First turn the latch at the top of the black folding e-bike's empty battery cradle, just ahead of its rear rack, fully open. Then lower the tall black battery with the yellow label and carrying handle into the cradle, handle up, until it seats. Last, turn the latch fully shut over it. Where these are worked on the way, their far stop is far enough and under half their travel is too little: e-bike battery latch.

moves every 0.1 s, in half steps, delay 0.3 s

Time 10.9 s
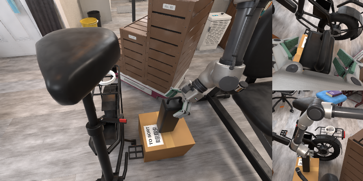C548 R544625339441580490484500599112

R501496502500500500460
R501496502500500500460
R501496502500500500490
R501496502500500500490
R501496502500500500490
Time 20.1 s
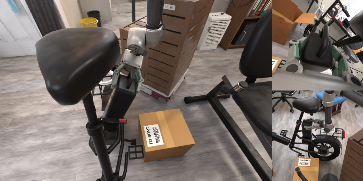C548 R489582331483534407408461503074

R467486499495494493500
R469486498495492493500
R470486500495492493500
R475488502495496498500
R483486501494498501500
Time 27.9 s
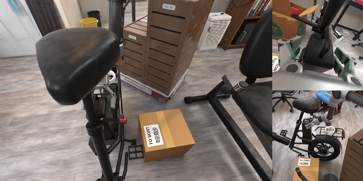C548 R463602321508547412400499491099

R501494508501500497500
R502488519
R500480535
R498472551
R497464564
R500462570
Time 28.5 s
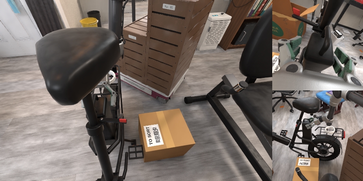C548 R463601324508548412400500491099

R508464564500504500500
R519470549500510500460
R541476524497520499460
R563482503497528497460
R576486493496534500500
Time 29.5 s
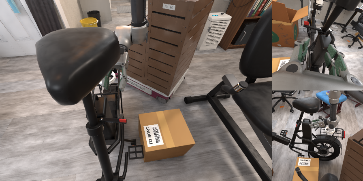C548 R479589340482545413402501520059

R555492450496540502460
R541494428494540502475
R532498412495540504500
R529498407497540503500
R528496403496540502500
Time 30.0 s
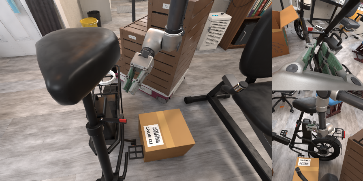C548 R495587333454542422414501551019

R526496404496538502500
R526498408498536501500
R522496419498532501500
R507496436498524501500
R487496455499514498500
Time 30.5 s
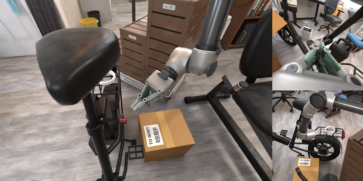C548 R502588309429537441436501577000

R468494470499506498500
R455494482
R460496498
R472496512
R486496528
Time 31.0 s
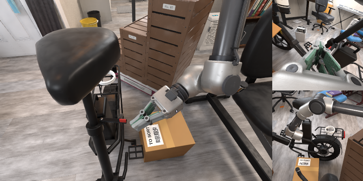C548 R500588295420537453450501586000

R496496541500496500500
R501496552500494500500
R499494557498494501500
R489496561498494501500
R485496561500492500500
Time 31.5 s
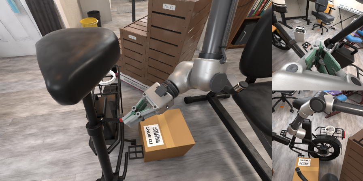C548 R495588301421537451447501585000

R475498559501492502500
R468498553501492502500
R459498546500492500500
R454496540500492500500
R454496529498494501500
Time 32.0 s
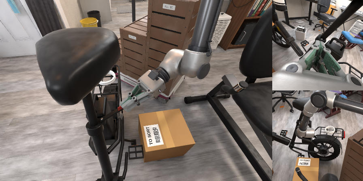C548 R491588315425537445442501581000

R457496521498494501500
R466496512
R475496507500498500500
R482496503500498500500
R485496505
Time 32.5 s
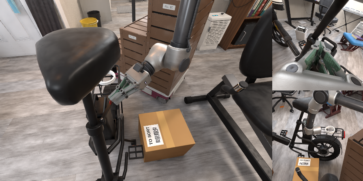C548 R480588322429537440436502577000

R493496503500498500500
hold
hold
R498496501
R494496502
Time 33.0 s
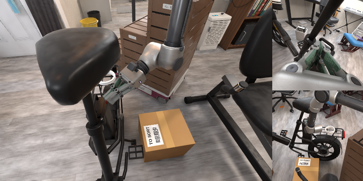C548 R477588323430537439435501576000

R491496504
R488498503
R486496504
R486496504
R489496505
R501496502
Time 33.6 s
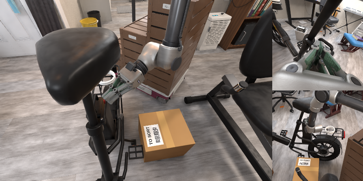C548 R475588323430537439435501576000

hold
R501496502
hold
hold
R499496503
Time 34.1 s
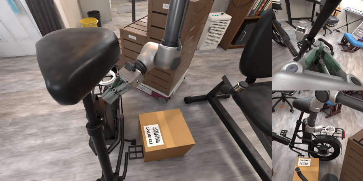C548 R475588323430537439435502576000

R502496504
R509496507
R522496510
R539496516
R552490525502500499540
R562480538505498496540
R566468552509496492540
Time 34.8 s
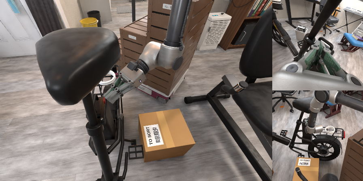C548 R478588324430537439435501576000

R571460563512494488540
R569456568513492486540
R566458567512492486540
R557462560512494488540
R549468548511496491540
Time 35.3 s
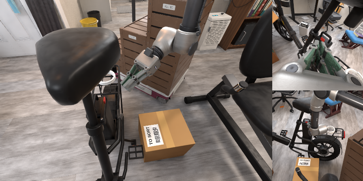C548 R494582336434545440433500574014

R536474537508496492540
R524482525505498496532
R513488514
R505494507
R500496504499500498500
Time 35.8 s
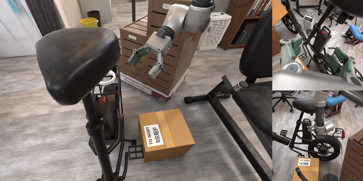C548 R506574349442556441429500570100

hold
hold
hold
hold
hold
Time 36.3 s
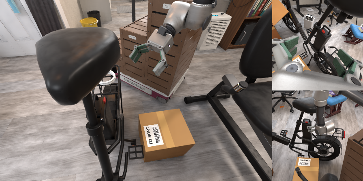C548 R507573350442557442429500570112

hold
hold
hold
hold
hold
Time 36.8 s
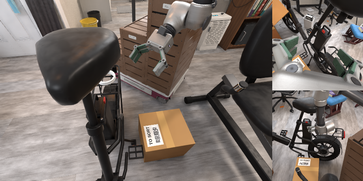C548 R507573350442557442429500570112

hold
hold
hold
hold
hold
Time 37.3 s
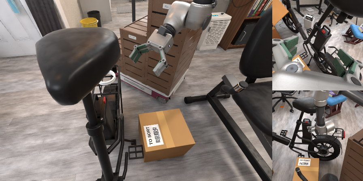C548 R507573350442557442429500570112

done
